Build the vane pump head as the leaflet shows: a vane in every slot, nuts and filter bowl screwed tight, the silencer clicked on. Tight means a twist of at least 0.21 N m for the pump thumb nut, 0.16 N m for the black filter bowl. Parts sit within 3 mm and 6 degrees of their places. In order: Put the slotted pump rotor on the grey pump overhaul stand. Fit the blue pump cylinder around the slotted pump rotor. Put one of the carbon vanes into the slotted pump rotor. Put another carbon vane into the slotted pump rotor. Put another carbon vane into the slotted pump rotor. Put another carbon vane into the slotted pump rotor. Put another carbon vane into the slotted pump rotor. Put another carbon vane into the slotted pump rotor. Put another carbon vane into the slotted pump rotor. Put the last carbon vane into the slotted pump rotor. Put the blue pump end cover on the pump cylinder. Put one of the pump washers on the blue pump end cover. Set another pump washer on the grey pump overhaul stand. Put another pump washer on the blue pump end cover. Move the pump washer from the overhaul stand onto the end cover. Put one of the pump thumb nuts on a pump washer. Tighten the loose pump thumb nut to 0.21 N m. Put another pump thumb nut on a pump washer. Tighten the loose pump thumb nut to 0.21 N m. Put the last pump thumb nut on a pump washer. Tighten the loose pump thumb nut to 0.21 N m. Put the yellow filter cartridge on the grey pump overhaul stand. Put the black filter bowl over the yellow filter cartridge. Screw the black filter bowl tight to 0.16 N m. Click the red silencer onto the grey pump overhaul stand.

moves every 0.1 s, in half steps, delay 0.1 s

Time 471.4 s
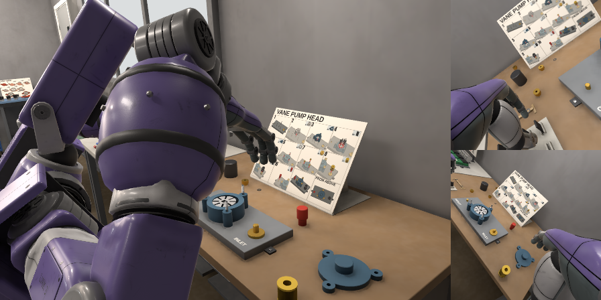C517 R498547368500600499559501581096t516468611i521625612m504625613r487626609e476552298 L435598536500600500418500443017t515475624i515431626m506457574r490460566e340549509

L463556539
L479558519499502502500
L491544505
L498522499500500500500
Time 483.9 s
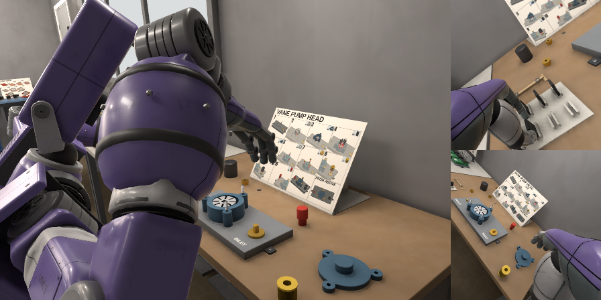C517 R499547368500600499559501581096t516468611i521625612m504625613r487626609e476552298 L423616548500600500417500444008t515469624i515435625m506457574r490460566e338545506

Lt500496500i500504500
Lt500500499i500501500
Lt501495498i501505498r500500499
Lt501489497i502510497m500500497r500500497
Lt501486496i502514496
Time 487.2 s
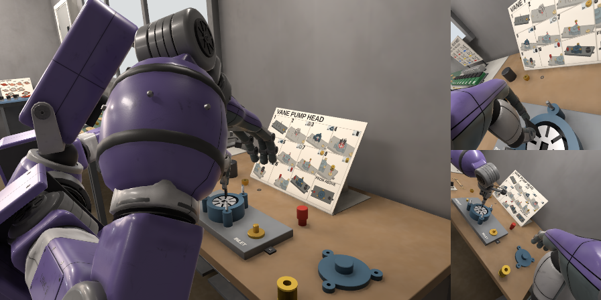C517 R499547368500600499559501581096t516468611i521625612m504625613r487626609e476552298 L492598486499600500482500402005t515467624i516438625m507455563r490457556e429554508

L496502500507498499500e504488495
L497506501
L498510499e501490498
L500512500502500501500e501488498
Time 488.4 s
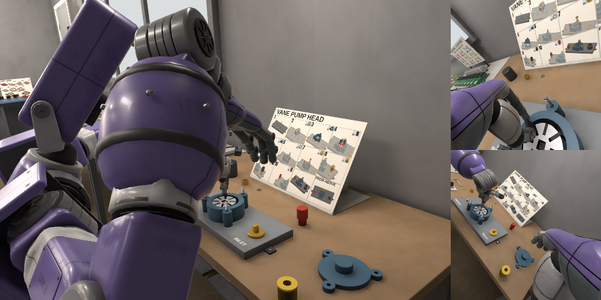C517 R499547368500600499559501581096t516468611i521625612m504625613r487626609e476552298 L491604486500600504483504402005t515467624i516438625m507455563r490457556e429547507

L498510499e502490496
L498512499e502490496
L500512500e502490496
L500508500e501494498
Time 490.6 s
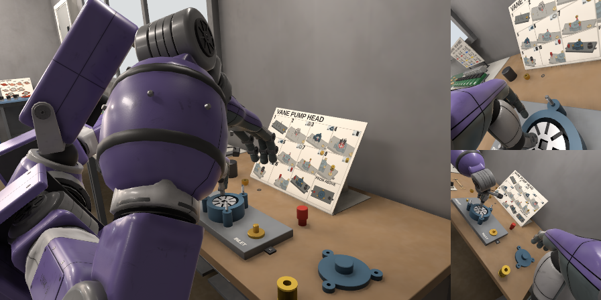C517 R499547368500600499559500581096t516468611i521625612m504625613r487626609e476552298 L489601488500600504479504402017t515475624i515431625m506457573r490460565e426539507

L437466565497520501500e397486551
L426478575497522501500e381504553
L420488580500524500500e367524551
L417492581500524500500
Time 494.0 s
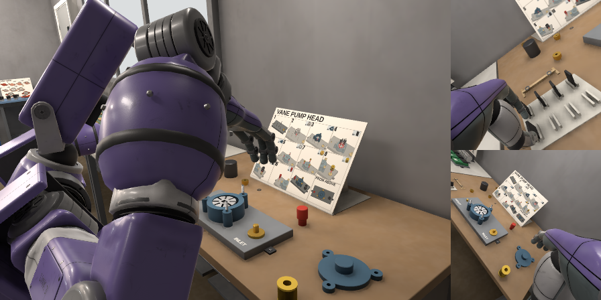C517 R499547368500600499559501581096t516468611i521625612m504625613r487626609e476552298 L418615557500600499417500444011t516471624i515434626m506457574r490460566e334569505

Lt499496500i500506500
Lt500496500i501506500
Lt500500499i500502500
Lt501495498i501506498m500500499r500500499
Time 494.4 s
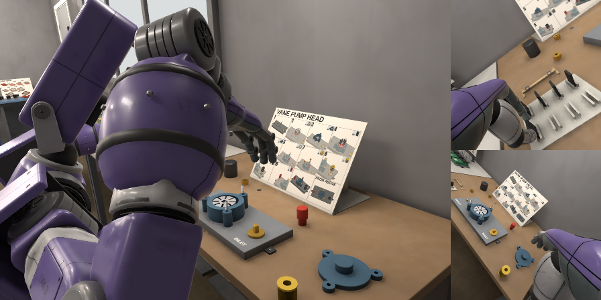C517 R499547368500600499559501581096t516468611i521625612m504625613r487626609e476552298 L418615557500600499417500444007t515470625i516438626m506456574r490460566e334569505

Lt501489497i501511496m500500497r500500497
Lt501485496i502514495
Lm500500497r500500497
Lt501485496m500500497r500500497
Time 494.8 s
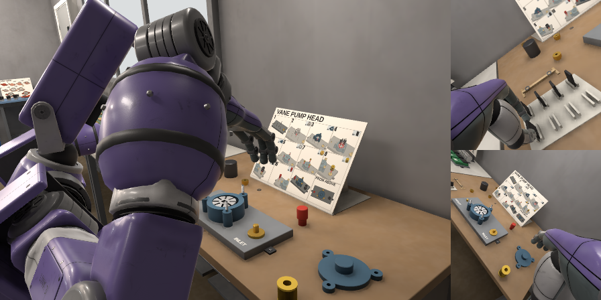C517 R499547368500600499559501581096t516468611i521625612m504625613r487626609e476552298 L418615557500600499417500444006t515469624i516440625m506456571r490460563e334569505

L500496500t502485496m500500497
L499480502m500500497r500500497
L500462500502502501500
L504442495502512501500m500500497r500499497
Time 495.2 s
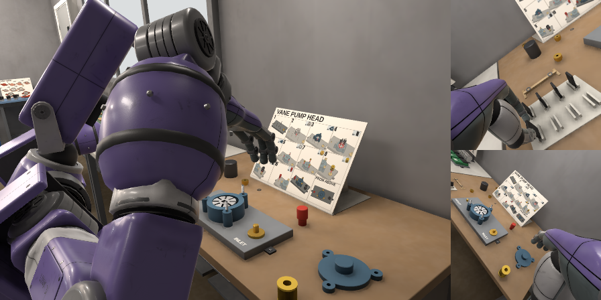C517 R499547368500600499559501581096t516468611i521625612m504625613r487626609e476552298 L418611557500600500417500444006t515469624i516440625m506456568r490460559e334569505

L510430487500522500500
L526418474500530500500m500500497r500499498
L543418457500536500500
L560432438499540502500m500499497r500499499
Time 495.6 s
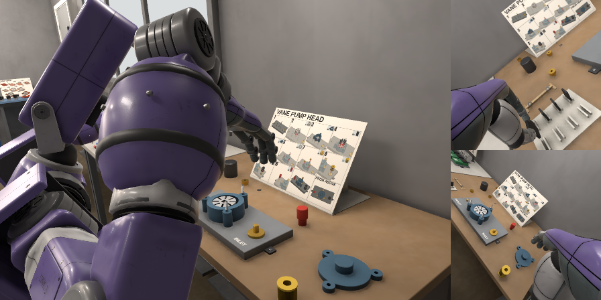C517 R498547368500600499559501581096t516468611i521625612m504625613r487626609e476552298 L423595552500600501407500462006t515468624i516440625m506456565r490459557e338566508

L567456426497540501500
L570474419498540499500
L570488419500538500500r500499499
L572500419500538500500
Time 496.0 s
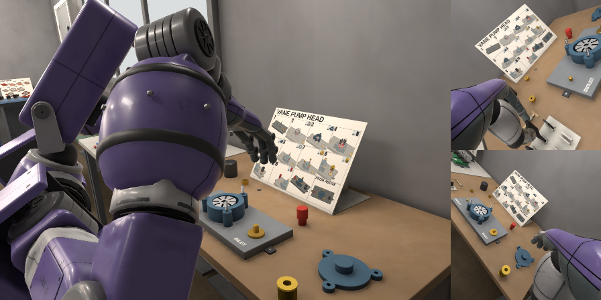C517 R498547368500600499559501581096t516468611i521625612m504625613r487626609e476552298 L438589535499600501400499490006t515468624i516440625m506455563r490458556e346561514

L573506422498538499500
L575504423498540499500
Re499500502 L572500424498540499500e562470523
L575500423498540499500e570464520
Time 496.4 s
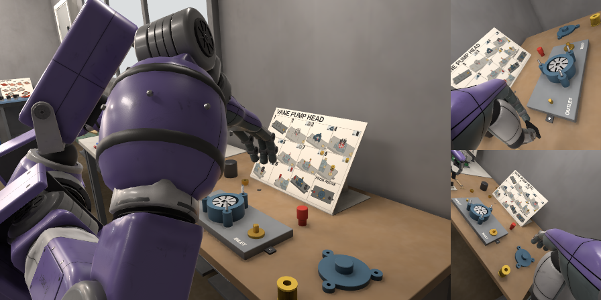C517 R499547368500600499559501581096t516468611i521625612m504625613r487626609e476552298 L453589519499600500402499519006t515468624i516440625m506455563r490457556e358556519

L577498423501538498500
L575498423500538500500
L574496420498538499500
L575498416498538499500
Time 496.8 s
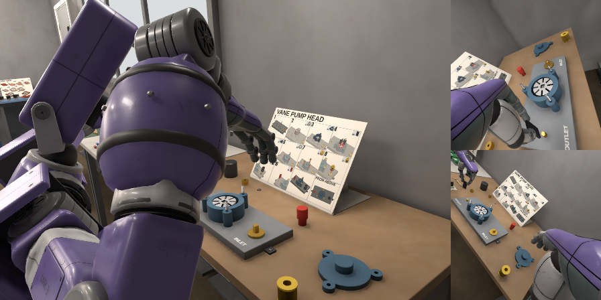C517 R498547368500600499559501581096t516468611i521625612m504625613r487626609e476552298 L469589502499600500411499546006t515468624i516440625m506455563r490457556e376549522

L573502417501538498500e596480498
L571506417501540498500e596480492
L568508418498538499500e597486486
L567512421498538499500
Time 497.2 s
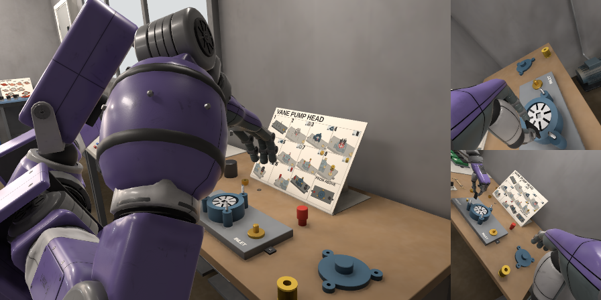C517 R499547368500600499559501581096t516468611i521625612m504625613r487626609e476552298 L484590485500600500428499569006t515468624i516440625m506455563r490457556e397545520

L564520429500534500500
L544532451500526500500
L524540473501518498500
L508528490499508497500
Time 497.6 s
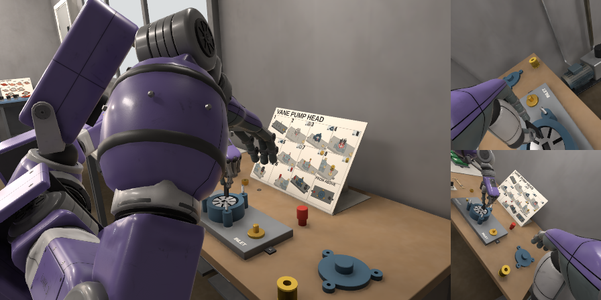C517 R499547368500600499559501581096t516468611i521625612m504625613r487626609e476552298 L494596474499600501443499582006t515468624i516440625m506455563r490457556e412548516

L503512499
L500502500
hold
hold
L498504504497498497500
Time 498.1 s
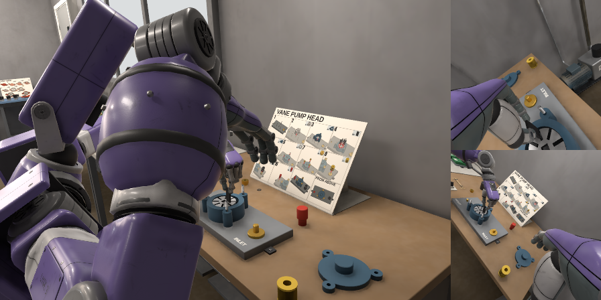C517 R499547368500600499559501581096t516468611i521625612m504625613r487626609e476552298 L494597473500600500444500583006t515468624i516440625m506455563r490457556e413549516

L500508504493494495500
L501512503
L500512500e496498500
L501512498
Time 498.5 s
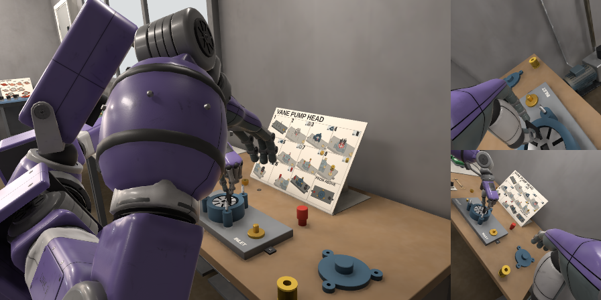C517 R498547368500600499559501581096t516468611i521625612m504625613r487626609e476552298 L494599474502600497441504581006t515468624i516440625m506455563r490457556e411551517

L500508500
L500508500
L500508500
L500510500
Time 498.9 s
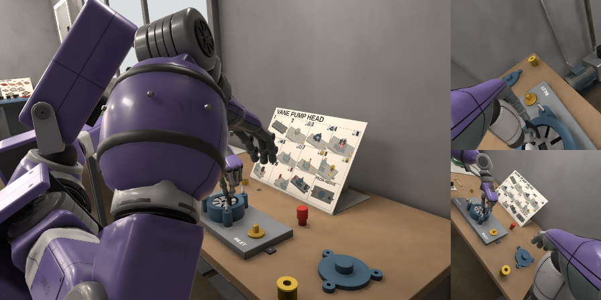C517 R499547368500600499559501581096t516468611i521625612m504625613r487626609e476552298 L494601474502600497441504581006t515468624i516440625m506455563r490457556e411551517

L500512500
L500512500
L501510503
L501508503
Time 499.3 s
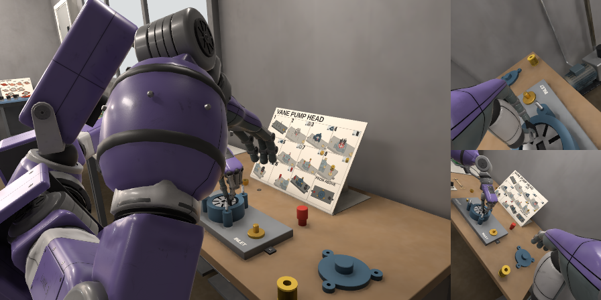C517 R499547368500600499559501581096t516468611i521625612m504625613r487626609e476552298 L494603474502600497441503581006t515468624i516440625m506455563r490457556e411552517

L500508500
L500510500
L500510500
L500510500
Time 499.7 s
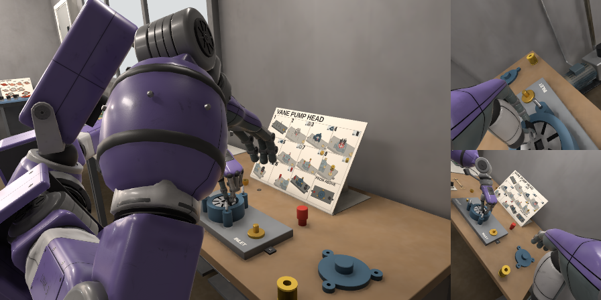C517 R499547368500600499559501581096t516468611i521625612m504625613r487626609e476552298 L494605474502600497441503581006t515468624i516440625m506455563r490457556e411553517

L500510500
L500508500
hold
hold
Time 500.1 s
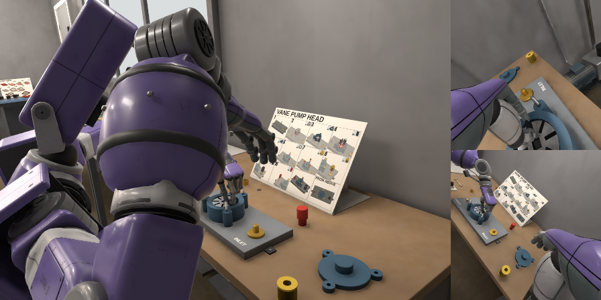C517 R499547368500600499559501581096t516468611i521625612m504625613r487626609e476552298 L494607474502600497441503581006t515468624i516440625m506455563r490457556e411554518

hold
Lt501492498i501507498
Lt500499500i500501500
Lt500501500i500499500
Lt500502500i500499500
Lt500502500i500498500
Lt500502500i500498500
Lt500506500i499493500m500500502r500501503
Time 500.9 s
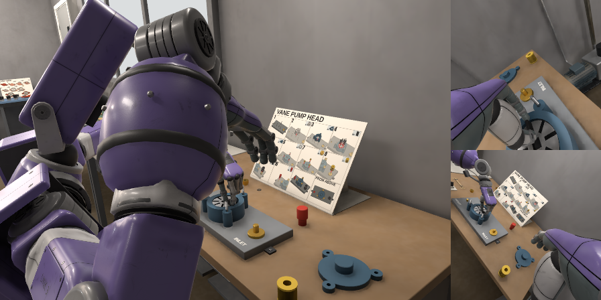C517 R499547368500600499559501581096t516468611i521625612m504625613r487626609e476552298 L494607474502600497441503581011t515471625i515437626m506455563r490457556e411554518

Lt500504500m500501507r500502506
Lt500503500m500501505r500503507
Lm500501507r500502506
Lm500500505r500501504
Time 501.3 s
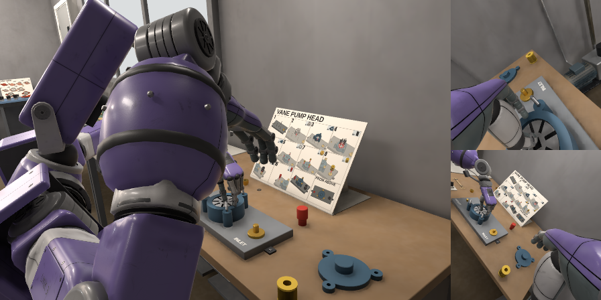C517 R499547368500600499559501581096t516468611i521625612m504625613r487626609e476552298 L494607474502600497441503581017t515475625i515430626m506456569r490460563e411554518

Lm500500505r500500503
L499490502500498500500
L496472505500492500500m500500502
L487458516500484500500
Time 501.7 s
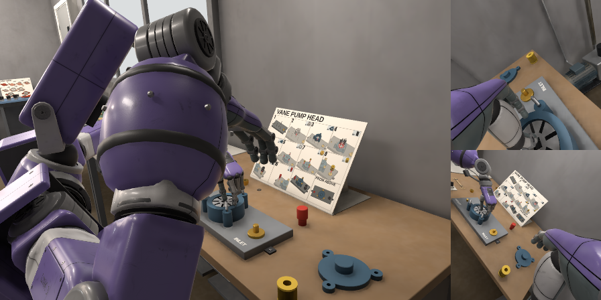C517 R499547368500600499559501581096t516468611i521625612m504625613r487626609e476552298 L494604474502600497440504580017t515476625i515430626m506456573r490460566e410553518

L474456532500474500500
L463464548500466500500e436476515
L459474559499462502500e425482515
L454484563499460502500e424490512
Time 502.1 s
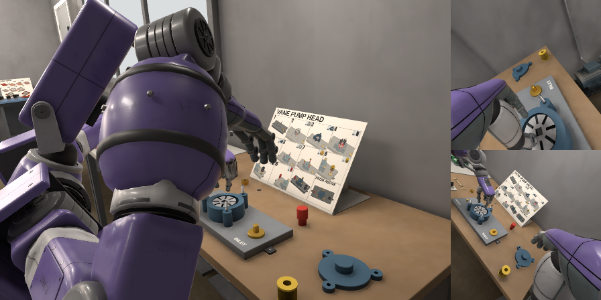C517 R498547368500600499559500581096t516468611i521625612m504625613r487626609e476552298 L487597483503600498423503564017t515476625i515430626m506457574r490460566e398548521

L450492564499460502500e418498510
L450494564502460501500
L451496562501462503500
L452498565501462503500
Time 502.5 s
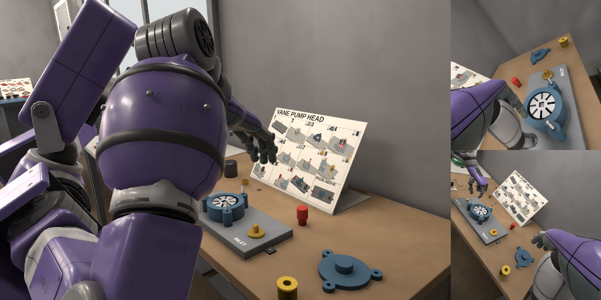C517 R498547368500600499559501581096t516468611i521625612m504625613r487626609e476552298 L477595497502600499408503539017t515476625i515430626m506457574r490460566e381549522

L450500564499462502500
L447502565499460502500
L449500566501460503500
L452500565501462503500
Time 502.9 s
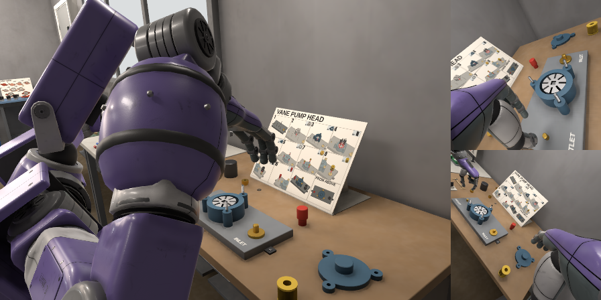C517 R498547368500600499559501581096t516468611i521625612m504625613r487626609e476552298 L466595511502600499401502511017t515476625i515430626m506457574r490460566e368553521

L453502563502462501500
L452504565502462501500
L453502563501462503500
L455506563499460502500
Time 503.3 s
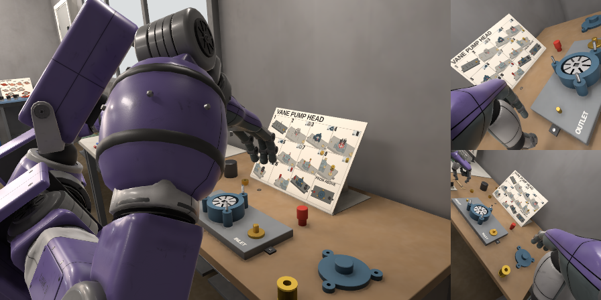C517 R498547368500600499559501581096t516468611i521625612m504625613r487626609e476552298 L456596524501600500401501483017t515476625i515430626m506457574r490460566e358557519

L457512562499460502500
L459524559501462503500
L464540552501462503500
L471552538502466501500
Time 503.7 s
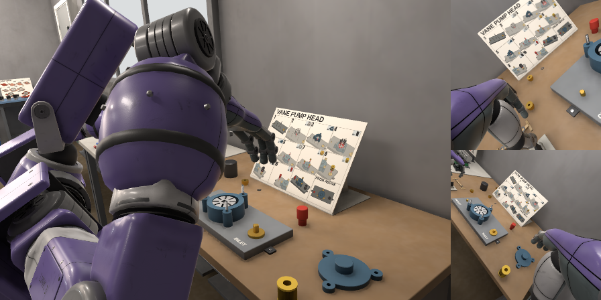C517 R498547368500600499559501581096t516468611i521625612m504625613r487626609e476552298 L447601536500600499410500456017t515476625i515430626m506457574r490460566e351560516

L483558521502474501500
L493546508502482501500
L497524501
L500506500500498500500
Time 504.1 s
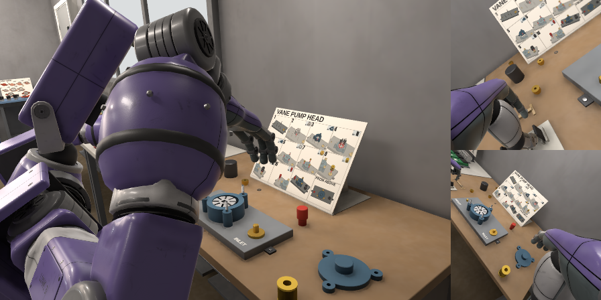C517 R499547368500600499559501581096t516468611i521625612m504625613r487626609e476552298 L445610539500600500417500444017t515476625i515430626m506457574r490460566e350561516

hold
hold
L499514497t500501500i500500499
L497526497
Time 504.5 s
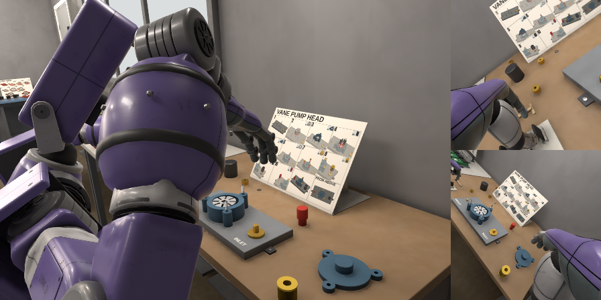C517 R499547368500600499559501581096t516468611i521625612m504625613r487626609e476552298 L445611539500600500417500444017t515476625i515430626m506457574r490460566e350561516

L497530497
L498524499
L500516500i500499501
hold
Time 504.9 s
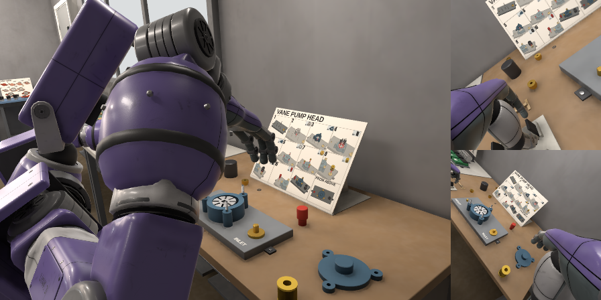C517 R499547368500600499559501581096t516468611i521625612m504625613r487626609e476552298 L444616539500600500417500444018t515477625i515430625m506456574r490460566e350562515

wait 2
Lt500496500i500505500
Lt500494500i500507500
Li500507500
Lt500495500i500507500
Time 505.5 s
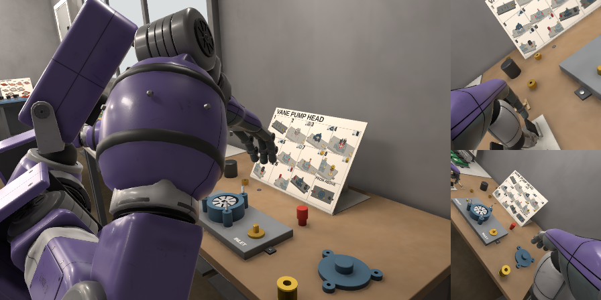C517 R499547368500600499559501581096t516468611i521625612m504625613r487626609e476552298 L445616539500600500417500444012t515472625i515434626m506456574r490460566e350562515

Lt500496500i501507500
Lt500496500i501507500
Lt501497499i501505498
Lt501491497i501510496m500500498r500499498
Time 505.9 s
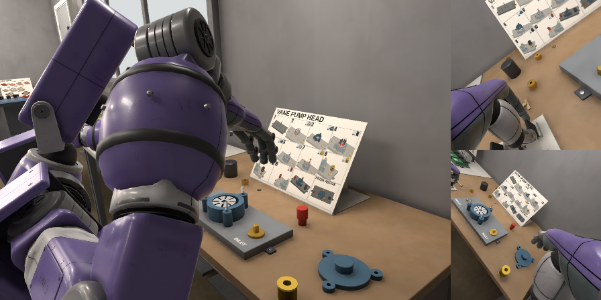C517 R499547368500600499559501581096t516468611i521625612m504625613r487626609e476552298 L445616539500600500417500444007t515470625i515439627m506456574r490460566e350562515

Lt501485495i502514494m500500497r500500497
Lt501484495
Li502514495m500500497r500500497
Lm500500497r500500497
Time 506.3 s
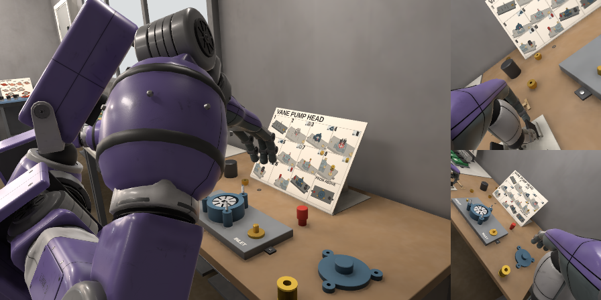C517 R499547368500600499559501581096t516468611i521625612m504625613r487626609e476552298 L445616539500600500417500444006t515469624i516440625m506456572r490460563e350562515

L500496500t502485496m500500497
L501482498m500500497r500500497
L503468497500504500500
L510458487500514500500m500500497r500499497
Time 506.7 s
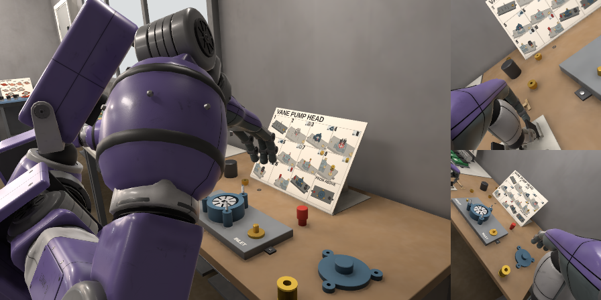C517 R499547368500600499559501581096t516468611i521625612m504625613r487626609e476552298 L445613539500600500417500444006t515469624i516440625m507456568r490460559e350562515

L516454476500526500500
L524462467500534500500m500500497r500499498
L529472462500536500500
L534478460500536500500
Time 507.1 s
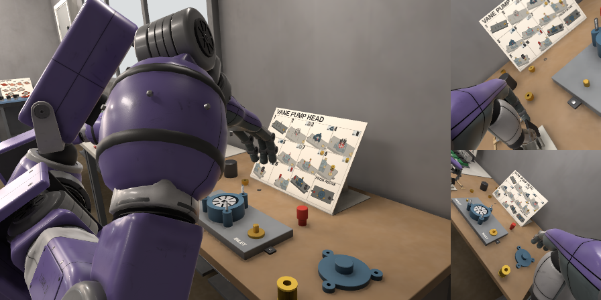C517 R498547368500600499559501581096t516468611i521625612m504625613r487626609e476552298 L449605533500600500408500461006t515469624i516440625m507456565r490459557e352560517

L537482457498538499500m500499498r500498499
L538486455498538499500
L538488455500538500500
L538490455500538500500
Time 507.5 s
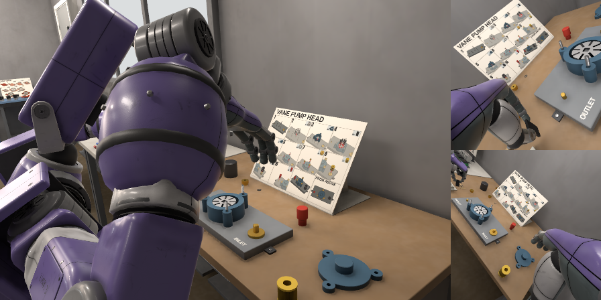C517 R499547368500600499559501581096t516468611i521625612m504625613r487626609e476552298 L456601524500600500401500487006t515469624i516440625m507455563r490457556e359558519

L535492456500538500500
L535494456500538500500e540484508
L538494455500538500500e545482507
L540494456498536499500e548486509
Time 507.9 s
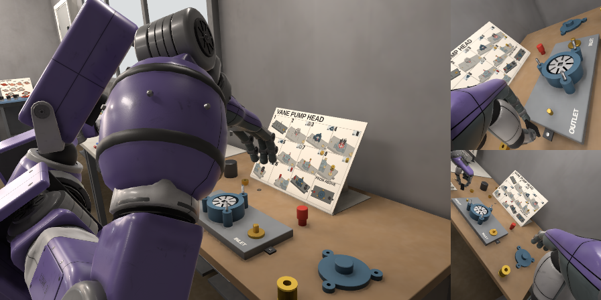C517 R498547368500600499559500581096t516468611i521625612m504625613r487626609e476552298 L464600515500600501401500516006t515469624i516440625m507455563r490457555e368555521

L538492455498536499500e553488507
L537488452500538500500
L535490452500538500500
L535494452500536500500
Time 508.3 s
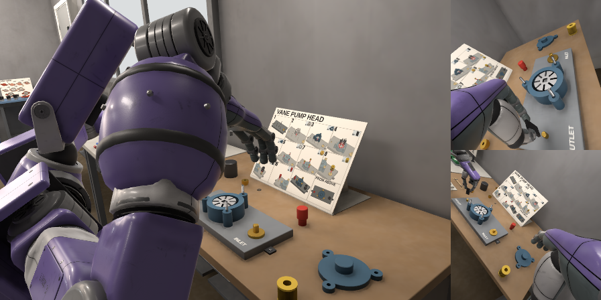C517 R499547368500600499559501581096t516468611i521625612m504625613r487626609e476552298 L472598505500600501409500542006t515469624i516440625m507455563r490457555e379553522

L537496452500536500500
L537494452500536500500
L536494450498538499500
L535492452498538499500e564494492
